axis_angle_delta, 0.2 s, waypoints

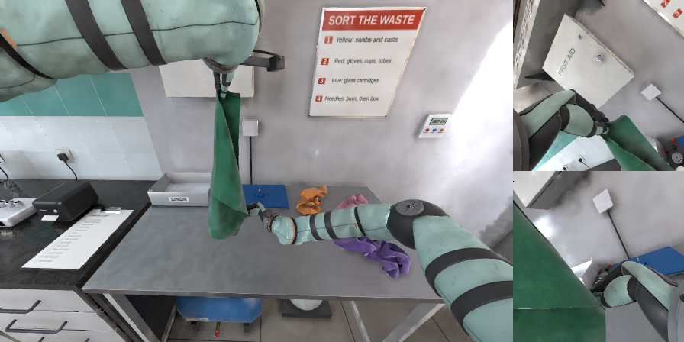R 581 73 155, 9 96 -27, 100 -10 0, 0, tips 12 34 105, 18 41 105, 4 39 105. L 540 90 563, 53 19 -83, -78 -28 -56, 0, tips 12 -32 106, 18 -42 106, 4 -43 106. Base. Head 2 27. Camera 110 2 599, 87 2 -50, 3 -100 0

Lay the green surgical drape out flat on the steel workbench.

right position: 0.0 0.1 -0.1; rotation: -0.81 0.52 -0.28 0.2; gripper: 0.0; thumb: 0.5 3.2 -1.7; index: -0.3 -2.1 -1.1; middle: 0.0 -0.9 -0.5
left position: 0.0 0.1 0.0; thumb: 0.5 -3.4 -1.8; index: -0.4 2.3 -1.2; middle: 0.1 1.1 -0.6
base: 0.0 0.0 0.0
